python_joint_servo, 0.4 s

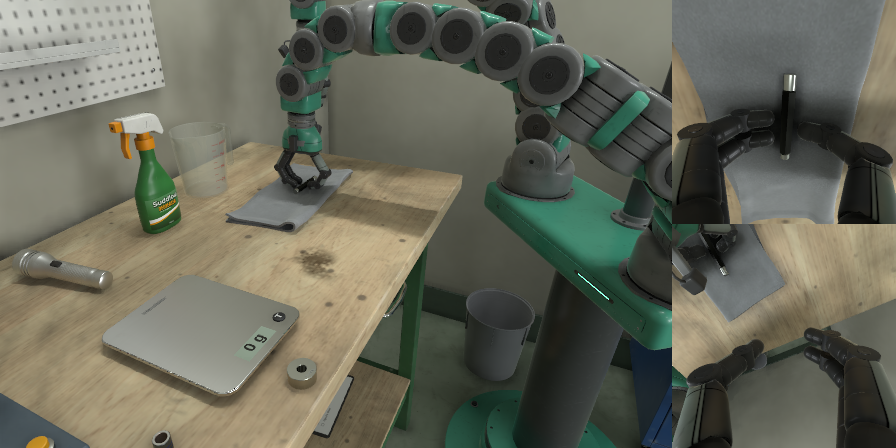R joints 50 8 -19 14 35 32 31, 585 -415 172, 0 0 -100, 50 -87 0, 44, tips 0 -31 146, 12 30 147, -12 30 147. L joints -28 20 -6 7 6 29 0, 638 -236 10, 2 -2 -100, -78 63 -3, 22, tips 0 22 129, 12 -17 130, -12 -17 130. Camera 749 706 422, -17 -86 -48, -98 20 -1
right.servo_j([0.868, 0.133, -0.330, 0.242, 0.603, 0.554, 0.533])
right.gripper.move(0.044)
right.move_thumb(0.000, -0.031, 0.146)
right.move_index(0.012, 0.030, 0.147)
right.move_middle(-0.012, 0.030, 0.147)
left.servo_j([-0.488, 0.348, -0.111, 0.131, 0.111, 0.512, 0.000])
left.gripper.move(0.022)
left.move_thumb(0.000, 0.022, 0.129)
left.move_index(0.012, -0.017, 0.130)
left.move_middle(-0.012, -0.017, 0.130)

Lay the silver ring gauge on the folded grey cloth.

left.servo_j([-0.488, 0.348, -0.110, 0.129, 0.111, 0.514, 0.000])
left.gripper.move(0.028)
left.move_thumb(0.000, 0.023, 0.129)
left.move_index(0.012, -0.022, 0.130)
left.move_middle(-0.012, -0.022, 0.130)
